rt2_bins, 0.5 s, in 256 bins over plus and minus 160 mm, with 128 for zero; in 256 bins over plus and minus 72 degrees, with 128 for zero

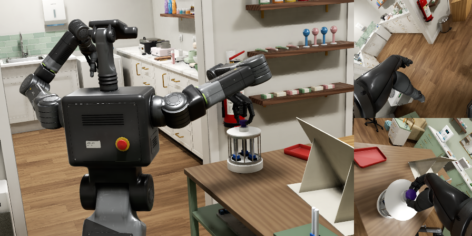R 406 -420 1094, 0 0 -100, -42 -91 0, 27, tips 16 26 124, 24 68 125, 6 68 125, -10 40 64, -21 40 58. L 469 218 1310, 0 0 -100, -100 0 0, 96, tips 15 12 123, 21 -106 124, 4 -106 125, -13 -107 122, -28 -104 102. Base. Camera -1538 -547 1625, 95 20 -25, 19 -98 -7

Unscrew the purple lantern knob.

0 128 128 128 128 128 232 223 128 132 126 128 126 128 128 127 127 128 128 125 128 128 126 127 128 128 128 128 128 0 128 128 128 128 128 128 128 128 128 128 128 128 128 128 128 128 128 128
